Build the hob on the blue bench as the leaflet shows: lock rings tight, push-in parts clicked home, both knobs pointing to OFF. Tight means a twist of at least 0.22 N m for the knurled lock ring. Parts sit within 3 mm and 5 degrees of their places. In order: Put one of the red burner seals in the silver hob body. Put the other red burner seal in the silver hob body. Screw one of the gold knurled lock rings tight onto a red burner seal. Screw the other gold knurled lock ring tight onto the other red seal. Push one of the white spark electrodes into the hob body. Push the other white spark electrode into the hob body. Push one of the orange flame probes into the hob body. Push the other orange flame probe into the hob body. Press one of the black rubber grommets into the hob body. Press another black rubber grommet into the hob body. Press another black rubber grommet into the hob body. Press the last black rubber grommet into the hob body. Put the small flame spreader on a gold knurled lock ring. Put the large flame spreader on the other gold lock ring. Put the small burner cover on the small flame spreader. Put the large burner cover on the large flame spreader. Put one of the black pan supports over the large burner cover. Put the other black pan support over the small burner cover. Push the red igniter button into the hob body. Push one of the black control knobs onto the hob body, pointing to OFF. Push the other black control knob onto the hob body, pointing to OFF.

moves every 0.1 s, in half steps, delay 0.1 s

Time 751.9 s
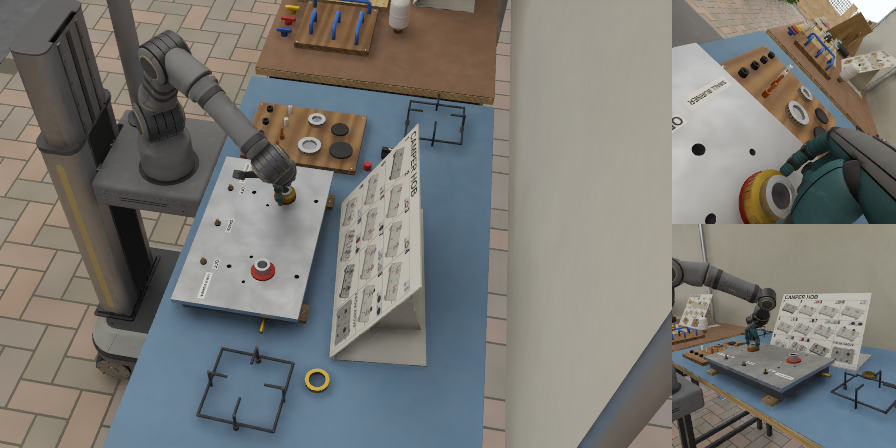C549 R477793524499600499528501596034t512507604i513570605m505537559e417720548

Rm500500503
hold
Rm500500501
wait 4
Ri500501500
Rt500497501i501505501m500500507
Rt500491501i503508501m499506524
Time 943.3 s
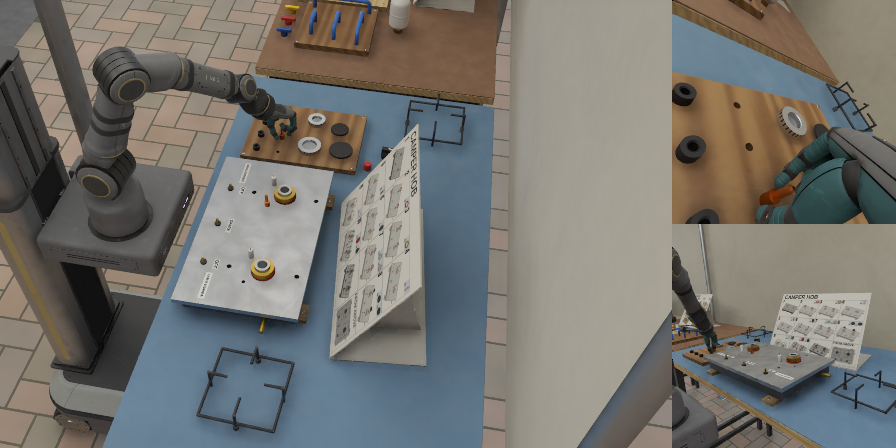C549 R472805585499600501591500542009t513524604i513555605m505536562e400717527

Rt500506499i500495499m500500498
Rt500499500i499500500m500501500
Ri500502500
Ri500503501
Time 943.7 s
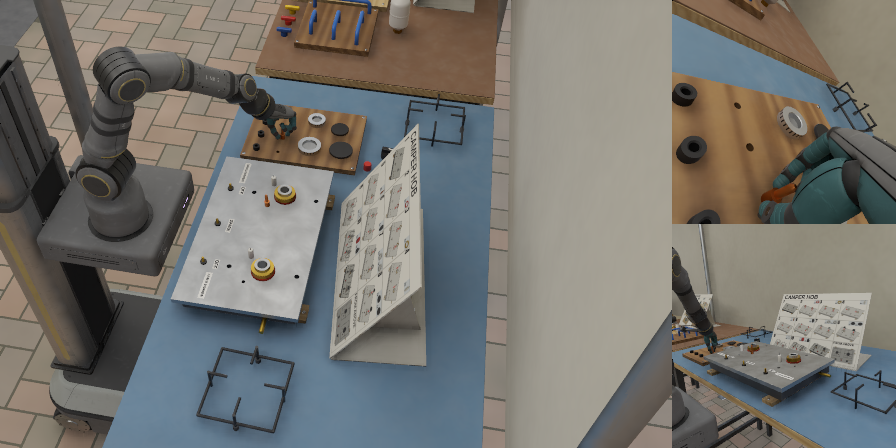C549 R472805585500600501591500542008t513525604i513555605m505537561e400717527

Rm500500501
Rt500501500
R503500500t500505499i500495498m500500499
R506500499t500503501i500496500m501500500
Rt500503500i500496500m500500501
Rt500503501m500500501
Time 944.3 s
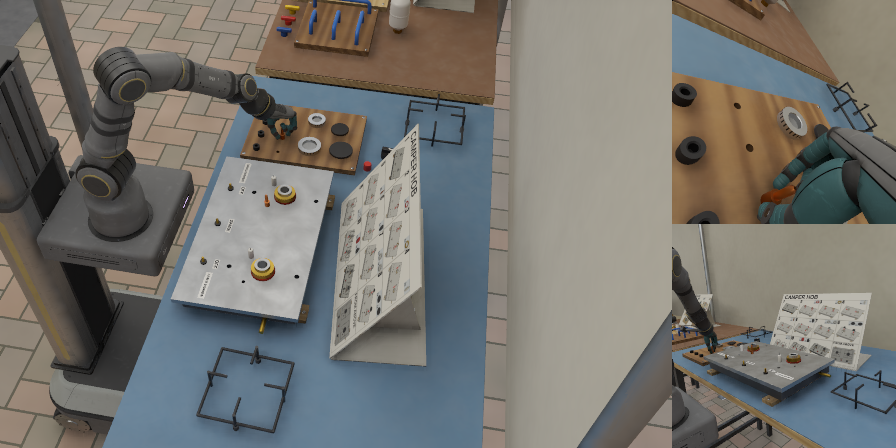C549 R473805585499600501591500542006t513526604i513553605m505537562e401717527

Rt500499500i500495500
Rt500498500
Ri501495500
Ri501495500
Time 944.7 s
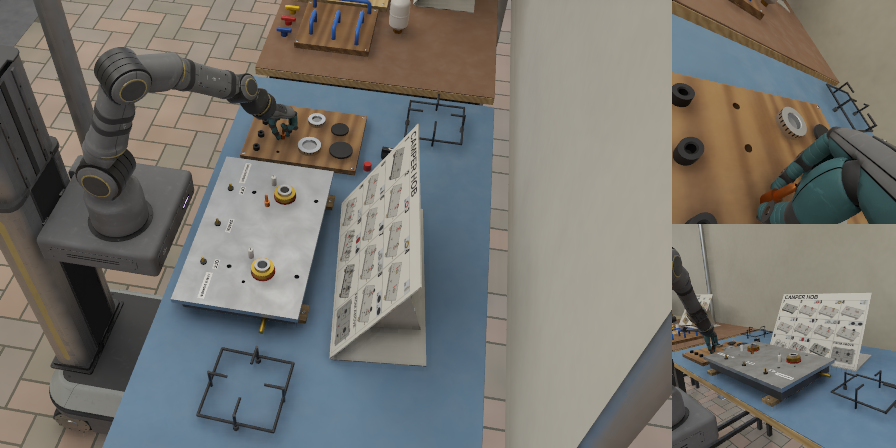C549 R473805585500600501591500542005t513525605i513548606m505537563e401717527

Ri501495500
Rt500504499i500498499
Rt501509498i501495497m500500499
Rt501513497i501492496m500500497
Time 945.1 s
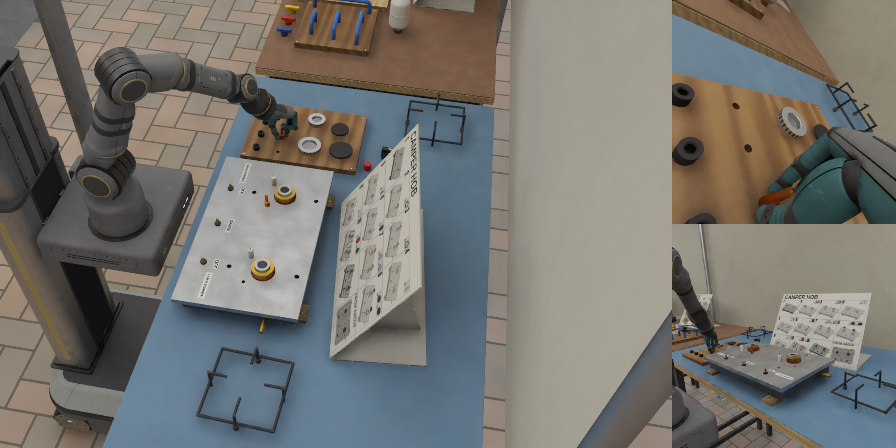C549 R473805585500600501591500542004t513524605i514546606m505537563e401717527

Ri502490496
Rt501511497m500500497
Rm500500497
hold
